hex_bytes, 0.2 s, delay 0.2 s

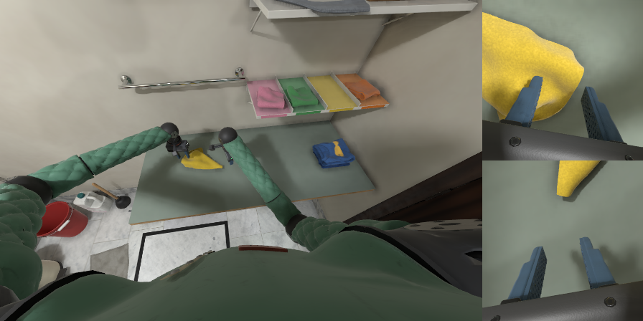R -61 743 531, -1 99 10, -35 -10 93, 40. L -343 778 577, 5 100 0, -100 5 -1, 46. Base. Head -9 54. Camera 1603, 0 82 58, 100 0 0

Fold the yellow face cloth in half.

800800800800800800A2E84881E8A180280181093F800800800800800
